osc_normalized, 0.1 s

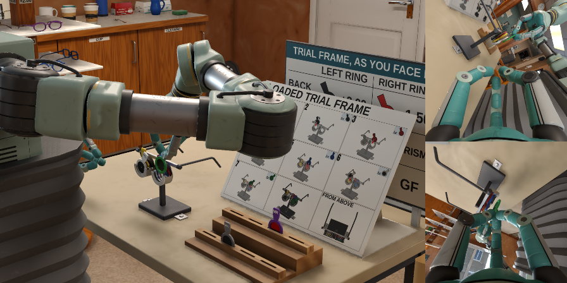R 407 -96 173, 5 49 -87, -100 3 -4, 0, tips 0 -9 146, 6 5 145, -6 5 145. L 372 122 104, 15 -98 -11, 3 -10 99, 11, tips 0 14 147, 12 -7 146, -12 -7 146. Base. Camera -440 -1166 633, 64 70 -31, 74 -68 0

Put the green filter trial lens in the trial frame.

[0.004, 0.021, -0.006, 0.000, 0.000, 0.000, 1.00, 0.000, 0.000, 0.000, 0.000, 0.000, 0.000, 0.000, 0.000, 0.000, 0.000, 0.002, 0.000, 0.000, 0.000, 0.000, 0.84, 0.000, 0.000, 0.000, 0.000, 0.000, 0.000, 0.000, 0.000, 0.000, 0.000, 0.000, 0.000]
